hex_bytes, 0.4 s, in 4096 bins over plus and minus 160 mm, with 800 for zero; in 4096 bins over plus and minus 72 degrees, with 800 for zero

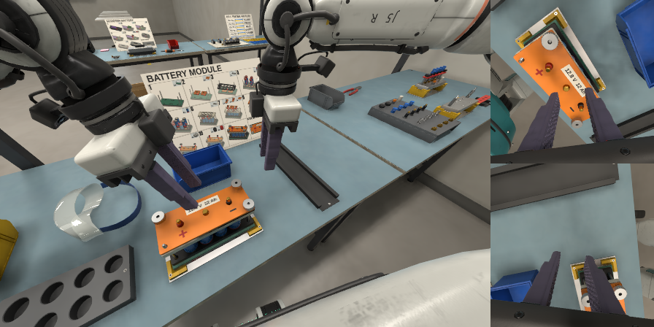R 54 276 291, 0 100 0, 13 0 -99, 37. L -103 261 181, 29 96 2, -7 -1 100, 40. Base. Camera 426, 0 71 70, 100 0 0

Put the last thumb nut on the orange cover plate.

6038F87E07FD800361B73C545A078A80084B800B6A800800800
